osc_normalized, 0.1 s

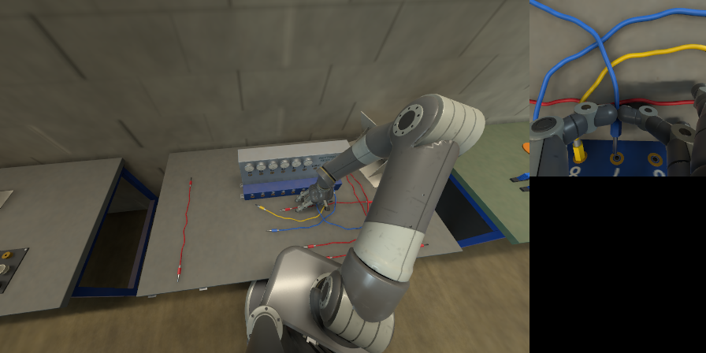R 480 94 832, 1 -6 -100, -44 90 -6, 0, tips 0 -13 159, 30 102 173, 0 9 162, -30 96 176. Base. Head 24 56. Camera 4 185 1697, 51 22 -83, 40 -92 0

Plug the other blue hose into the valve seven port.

[0.022, 0.010, -0.005, -0.011, 0.040, 0.018, 1.00, 0.000, 0.000, 0.000, 0.000, 0.000, 0.000, 0.000, 0.000, 0.000, 0.000, 0.000, 0.000, 0.000, 0.000, 0.000, 0.000, 0.000]
